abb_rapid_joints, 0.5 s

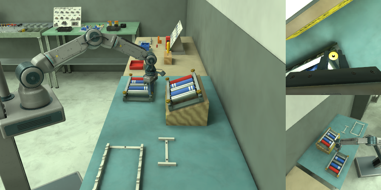R joints -7 67 -30 60 32 60 35, 727 -88 916, 1 0 -100, -85 -52 0, 24. Torso joints 613. Base. Camera -35 -1312 1637, 44 77 -46, 86 -51 -3
MoveAbsJ [-6.5,66.8,-30.1,59.9,31.9,60.3,35.3], vmax, fine, tool0;
g_MoveTo 24.0;
Set_torso [613.1];
Set_base [0.0,0.0,0.0];

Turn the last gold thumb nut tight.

MoveAbsJ [-11.2,69.5,-40.8,60.2,43.2,63.7,99.6], vmax, fine, tool0;
g_MoveTo 0.0;
